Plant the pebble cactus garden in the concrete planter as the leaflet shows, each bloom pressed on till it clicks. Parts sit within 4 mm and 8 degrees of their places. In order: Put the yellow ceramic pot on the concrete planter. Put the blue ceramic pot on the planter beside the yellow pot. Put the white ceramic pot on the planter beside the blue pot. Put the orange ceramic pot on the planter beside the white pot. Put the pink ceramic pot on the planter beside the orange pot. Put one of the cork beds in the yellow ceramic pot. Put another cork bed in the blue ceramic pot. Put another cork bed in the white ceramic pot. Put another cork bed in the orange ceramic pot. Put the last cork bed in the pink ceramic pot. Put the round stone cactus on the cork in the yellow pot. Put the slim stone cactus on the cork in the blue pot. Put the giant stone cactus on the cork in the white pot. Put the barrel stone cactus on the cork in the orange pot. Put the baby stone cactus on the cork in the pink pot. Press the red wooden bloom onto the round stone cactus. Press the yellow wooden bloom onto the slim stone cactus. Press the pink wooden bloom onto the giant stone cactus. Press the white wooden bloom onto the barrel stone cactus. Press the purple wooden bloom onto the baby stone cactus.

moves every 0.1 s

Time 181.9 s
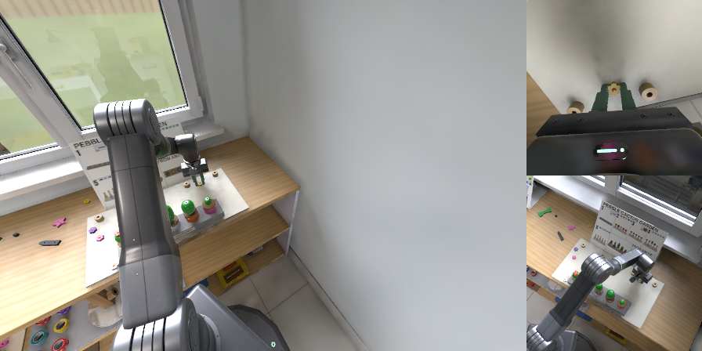C543 R420673419500600500406500466021e424555348

hold
hold
R499490498500500500490
R498480495
R495470485500502500500
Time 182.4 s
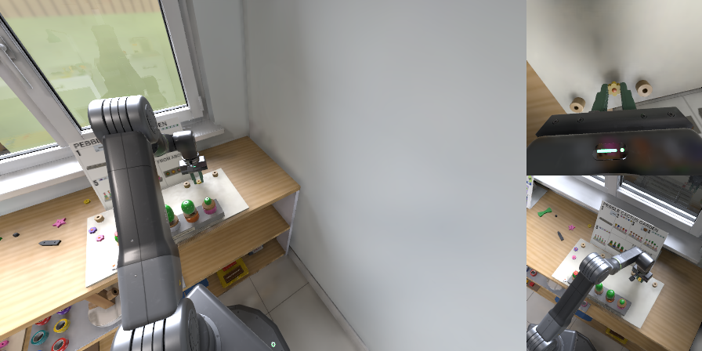C543 R419668417500600500406500466021e424552346

R492464474500504500500
R489462464500505500500
R487465458499506500500
R485469455499506500500
